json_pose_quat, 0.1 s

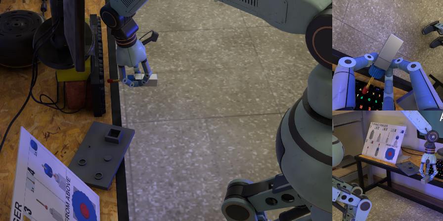R 464 -319 50, -19 -7 -98, -36 93 0, 17, tips 0 -30 146, 3 7 142, -7 8 141. Camera 87 908 1102, 17 -72 -67, -97 -25 2
{"arm": {"position": [0.464, -0.319, 0.050], "rotation": [0.101, 0.180, -0.978, 0.020], "gripper": 0.017, "thumb": [0.000, -0.030, 0.146], "index": [0.003, 0.007, 0.142], "middle": [-0.007, 0.008, 0.141]}}

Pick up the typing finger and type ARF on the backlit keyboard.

{"arm": {"position": [0.467, -0.317, 0.051], "rotation": [0.100, 0.180, -0.978, 0.020], "gripper": 0.002, "thumb": [0.000, -0.005, 0.135], "index": [-0.016, -0.010, 0.124], "middle": [0.012, -0.007, 0.126]}}
